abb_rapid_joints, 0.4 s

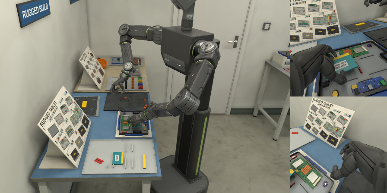R joints 91 76 -147 132 164 44 -38, 372 -249 162, 15 43 -89, 95 -30 1, 26, tips 14 13 91, 13 66 92, 6 37 63, -8 34 55, -18 33 50. L joints 57 27 -119 100 -13 -31 127, 352 -49 51, -20 -49 -85, -92 39 0, 32, tips 13 -9 93, 13 -70 92, 6 -38 52, -8 -36 47, -18 -35 43. Torso joints 872. Base. Camera 993 1017 875, -49 -74 -46, -84 54 3
T_ROB_R: MoveAbsJ [91.1,76.0,-146.7,131.9,163.8,43.6,-37.7], vmax, fine, tool0;
T_ROB_R: g_MoveTo 26.0;
T_ROB_R: Set_thumb [13.7,12.7,90.8];
T_ROB_R: Set_index [13.1,65.9,91.8];
T_ROB_R: Set_middle [5.5,36.8,62.5];
T_ROB_R: Set_ring [-8.3,34.3,55.0];
T_ROB_R: Set_little [-18.3,33.2,49.8];
T_ROB_L: MoveAbsJ [56.5,26.6,-118.7,100.4,-12.8,-31.3,126.9], vmax, fine, tool0;
T_ROB_L: g_MoveTo 32.1;
T_ROB_L: Set_thumb [12.8,-9.0,92.9];
T_ROB_L: Set_index [13.3,-69.7,91.8];
T_ROB_L: Set_middle [5.5,-37.9,52.4];
T_ROB_L: Set_ring [-8.3,-35.7,47.2];
T_ROB_L: Set_little [-18.3,-35.2,42.7];
Set_torso [871.6];
Set_base [0.0,0.0,0.0];

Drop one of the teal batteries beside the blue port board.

T_ROB_R: MoveAbsJ [91.1,76.0,-146.7,131.9,163.9,43.6,-37.8], vmax, fine, tool0;
T_ROB_R: g_MoveTo 26.2;
T_ROB_R: Set_thumb [13.6,12.7,90.8];
T_ROB_R: Set_index [12.9,65.9,91.8];
T_ROB_R: Set_middle [5.5,36.8,62.6];
T_ROB_R: Set_ring [-8.3,34.3,54.8];
T_ROB_R: Set_little [-18.1,33.0,49.3];
T_ROB_L: MoveAbsJ [55.3,25.0,-119.8,96.3,-15.2,-24.9,125.2], vmax, fine, tool0;
T_ROB_L: g_MoveTo 17.3;
T_ROB_L: Set_thumb [13.2,-26.4,88.5];
T_ROB_L: Set_index [15.6,-51.9,86.7];
T_ROB_L: Set_middle [5.5,-37.9,52.3];
T_ROB_L: Set_ring [-8.4,-35.0,47.9];
T_ROB_L: Set_little [-18.0,-35.3,42.5];
